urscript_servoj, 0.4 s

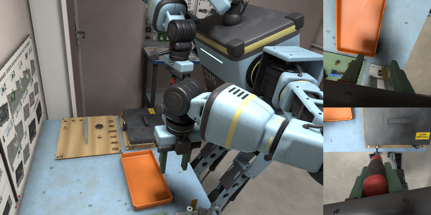R joints 149 3 -102 113 -59 68 89, 303 57 1048, -2 2 -100, 19 -98 -3, 29. L joints 113 71 -88 126 -89 91 -35, 392 320 960, 0 0 -100, -100 2 0, 50. Torso joints 429. Base. Camera 599 758 1399, -30 -82 -48, -95 29 9
servoj([2.5980, 0.0550, -1.7764, 1.9709, -1.0324, 1.1885, 1.5611]) # right
rq_move(188) # right
servoj([1.9754, 1.2384, -1.5372, 2.2069, -1.5618, 1.5888, -0.6174]) # left
rq_move(138) # left
set_torso([0.429])
set_base([0.000, 0.000, 0.0000])

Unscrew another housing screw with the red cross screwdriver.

servoj([2.7683, -0.0072, -1.9234, 1.9875, -0.8995, 1.0003, 2.4122]) # right
rq_move(255) # right
servoj([1.9734, 1.2382, -1.5385, 2.2062, -1.5634, 1.5873, -0.6179]) # left
